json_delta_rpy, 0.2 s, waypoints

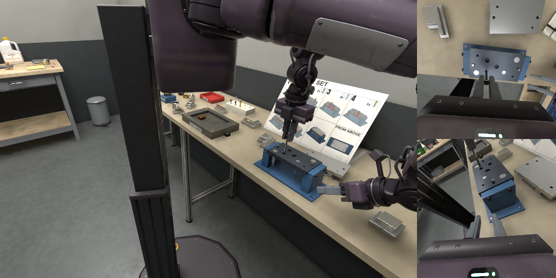R 409 -167 66, -39 72 -57, 92 28 -28, 26. L 357 1 158, 0 0 -100, 48 -88 0, 11. Base. Camera -7 -592 510, 13 86 -49, 99 -15 1

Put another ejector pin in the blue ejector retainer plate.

{"right": {"position": {"x": -0.1, "y": 0.9, "z": 0.2}, "rotation": {"roll": -0.1, "pitch": -0.1, "yaw": -0.1}}, "left": {"position": {"x": 0.3, "y": -0.5, "z": -3.6}, "rotation": {"roll": -0.1, "pitch": -0.1, "yaw": 0.4}, "grip": 0.00}, "base": {"forward": 0.2, "left": 0.4, "turn_left": 0.0}}
